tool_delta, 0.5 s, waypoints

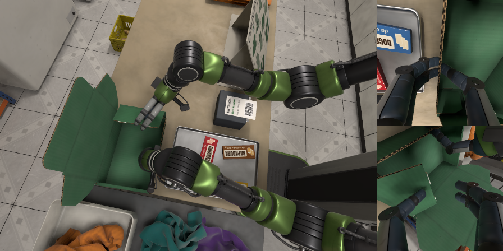R -106 578 224, -60 55 -58, -9 -77 -63, 51, tips 0 -34 145, 12 34 146, -12 34 146. L -69 667 114, -4 98 17, -98 -7 18, 0, tips 0 6 143, 12 -8 145, -12 -7 146. Base. Camera 727, 5 94 34, 100 -5 0

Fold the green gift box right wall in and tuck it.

R501498502500500500502t500498500i500500500m500500500 L501497511501500500500t500479488i500518491m500519491 B500500500
